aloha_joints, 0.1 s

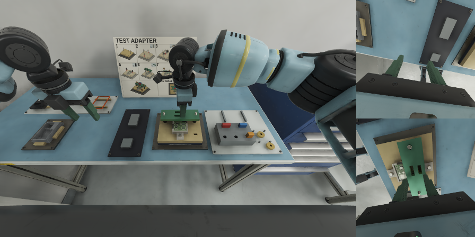R joints 123 13 -93 84 -84 89 -22, 523 -17 964, 0 0 -100, 100 5 0, 40. L joints 121 62 -82 113 96 -100 -128, 455 315 1002, 0 0 -100, 1 -100 0, 62. Torso joints 406. Base. Head 0 50. Camera 191 1 1307, 64 0 -77, 0 -100 0
[2.111, 1.085, -1.435, 1.977, 1.680, -1.744, -2.230, 0.56, 2.147, 0.226, -1.619, 1.460, -1.461, 1.559, -0.388, 0.36, 0.406, 0.000, 0.000, 0.000, 0.000, 0.872]

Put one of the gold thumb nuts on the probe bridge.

[2.111, 1.083, -1.435, 1.977, 1.680, -1.745, -2.227, 0.56, 2.146, 0.363, -1.608, 1.589, -1.469, 1.570, -0.589, 0.36, 0.406, 0.000, 0.000, 0.000, 0.001, 0.870]
